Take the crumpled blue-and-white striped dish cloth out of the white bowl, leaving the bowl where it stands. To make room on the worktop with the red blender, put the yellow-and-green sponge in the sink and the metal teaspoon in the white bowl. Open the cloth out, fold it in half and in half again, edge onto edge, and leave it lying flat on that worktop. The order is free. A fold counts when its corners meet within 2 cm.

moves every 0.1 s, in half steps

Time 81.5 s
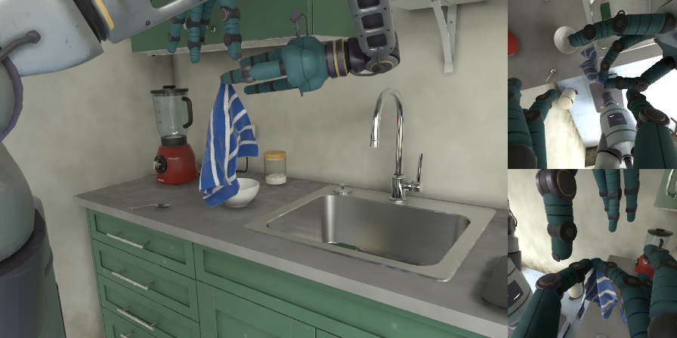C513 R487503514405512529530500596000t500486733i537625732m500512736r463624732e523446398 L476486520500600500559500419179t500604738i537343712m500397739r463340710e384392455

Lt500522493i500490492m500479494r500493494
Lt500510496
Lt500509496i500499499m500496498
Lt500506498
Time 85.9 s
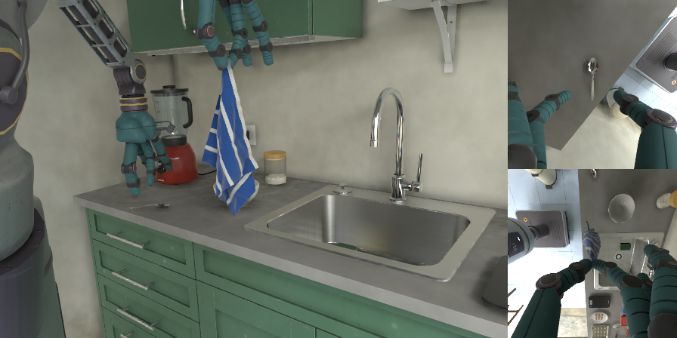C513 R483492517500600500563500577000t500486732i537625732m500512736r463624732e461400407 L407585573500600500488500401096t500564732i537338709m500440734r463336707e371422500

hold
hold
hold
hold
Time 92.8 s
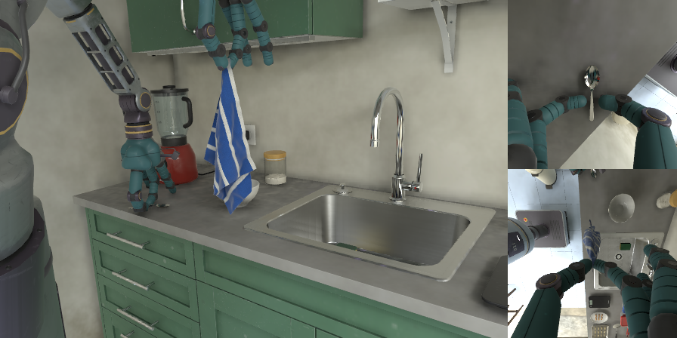C513 R483492517500600500563500577000t500486732i537625732m500512736r463624732e461400407 L409605572500600500488500401022t500527708i537339710m500477710r463337707e377434507

L501502498t500496500m500505500
Lt500497500m500505500
L499502497t500497500m500505500
Lt500497500m500505500
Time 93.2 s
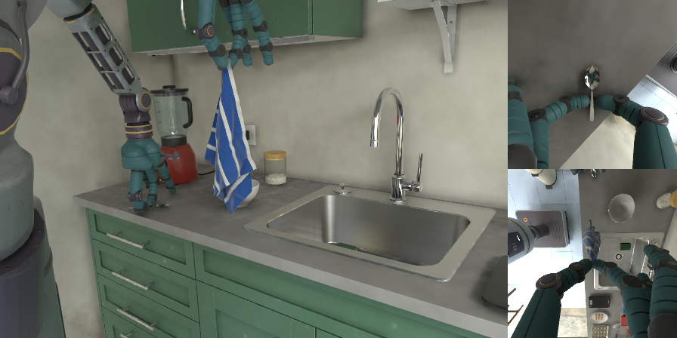C513 R483492517500600500563500577000t500486732i537625732m500512736r463624732e461400407 L409605572500600500488500401012t500522708i537340710m500483710r463337707e377434507

Lt500496500m500505500
Lt500496500m500505500
Lt500496500m500505500
Lt500496500m500504500
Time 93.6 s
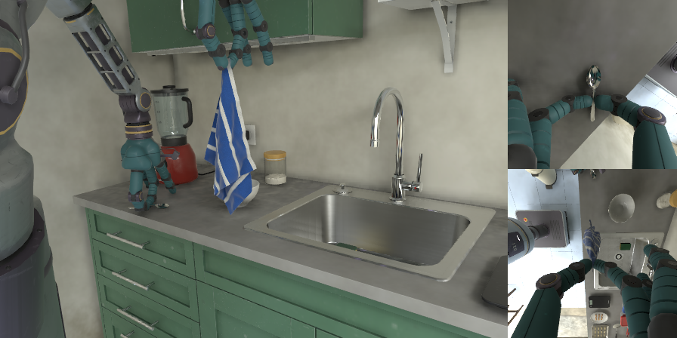C513 R483492517500600500563500577000t500486732i537625732m500512736r463624732e461400407 L409605572500600500488500401002t500519708i537340710m500488710r463337707e377434507

Lt500501500m500501500
Lt500499499i500499499m500503498r500502502
Lt500498498i500505504m500505496r500508507
Lt500497498i500510508m500506496r500513511
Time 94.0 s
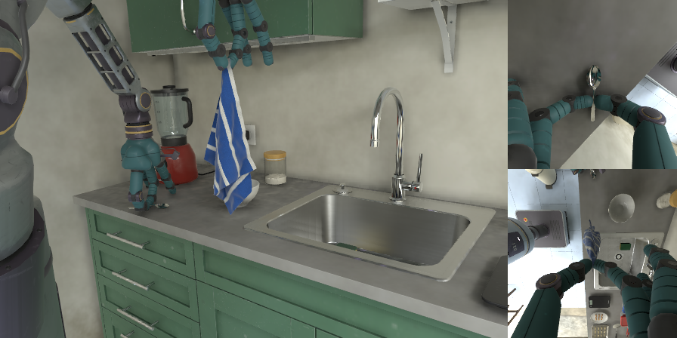C513 R483492517500600500563500577000t500486732i537625732m500512736r463624732e461400407 L409605572500600500488500401001t500518707i537342712m500489710r463339710e377434507

Lt500496498i500511508m500506497r500513510
Li500511508m500505498r500512509
Lt500498499i500505504m500502500r500507505
Li500499500r500505503
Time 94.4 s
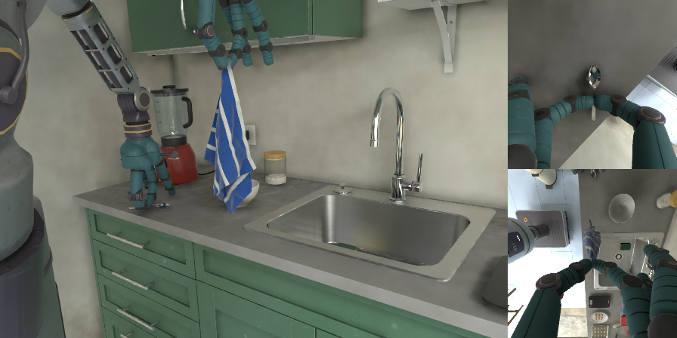C513 R483492517500600500563500577000t500486732i537625732m500512736r463624732e461400407 L409605573501600503489503401000t500517706i537353721m500491709r463351720e377432506

R502502497 Lt500498500i500497498r500502501
R508502486 L499500495i500497498
R516500477 L499488495494502503500r500505503
R522498471 L500476496494502503500i500498498m500502500
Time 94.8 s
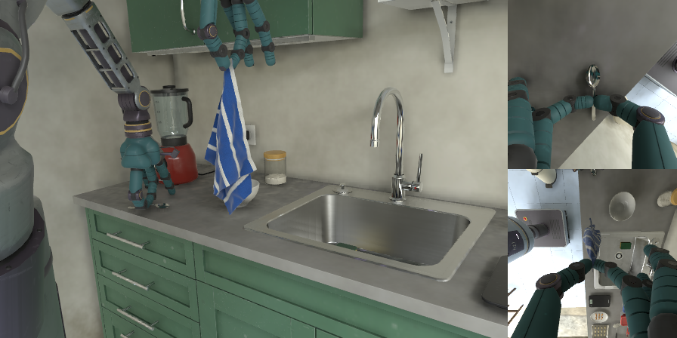C513 R485492515500600500563500577000t500486732i537625732m500512736r463624732e462399405 L409604572500600501488501401000t500516707i537351719m500491709r463353720e377432506

R524500468 L504464498495500501500m500503499
R524500468 L511446497m500504499r500503502
R522500467 L522428499497500501500m500503499r500503502
R522500467 L534412497t500498500m500503499r500502501
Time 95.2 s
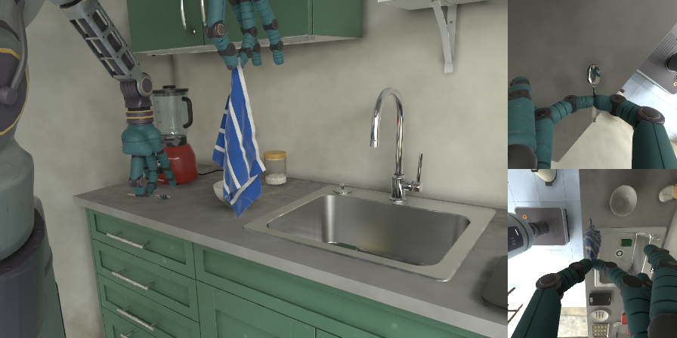C513 R490492509500600500563500578000t500486732i537625732m500512736r463624732e464397400 L411592572499600499488499401000t500516707i537355722m500492710r463358723e376427502

R523500469 L544410496499500502500
R524500470 L567428497503500506500t500497499
R523502469 L587454498506498510500
R526502469 L604480497507498511500
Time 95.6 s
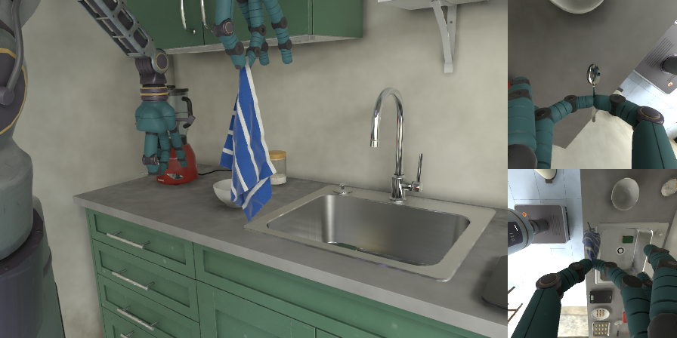C513 R495492503500600500563500578000t500486732i537625732m500512736r463624732e466395395 L425577572496600500489500401000t500516708i537355722m500492710r463359724e383422496

R524500470 L611494496511500513500m500503498
R522500471 L612502494512500514500
R519500472 L612502494512498514500
R511500481 L610502495512498512500
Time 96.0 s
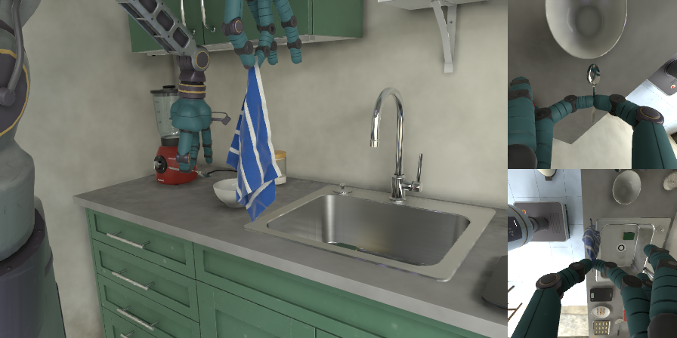C513 R500492497500600500563500578000t500486732i537625732m500512736r463624732e468393390 L448576573486599507491505401000t500516707i537355722m500492710r463359723e404429492

L609502497513500510500
L603504498513500510500
L599504498513500510500
L579504496511500509500
